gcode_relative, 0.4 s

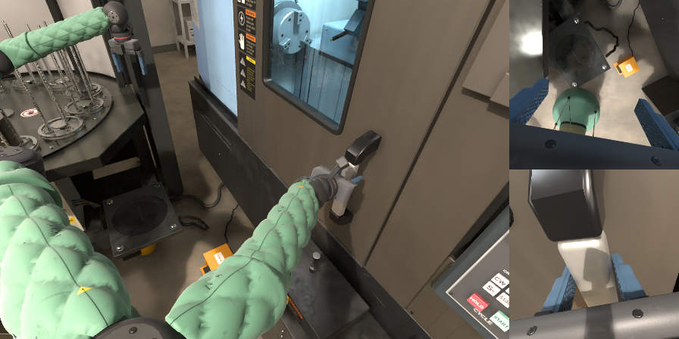R 469 -940 1058, 81 -52 -26, -54 -84 0, 44. L 808 -18 1146, 0 0 -100, 0 -100 0, 110. Camera -178 -833 1580, 74 20 -64, 27 -96 0

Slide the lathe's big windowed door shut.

T1 G91 G1 X-4.9 Y7.1 Z-0.4 A-0.1 B0.1 C0.2 S82.7
T2 G91 G1 X-0.4 Y-3.2 Z0.5
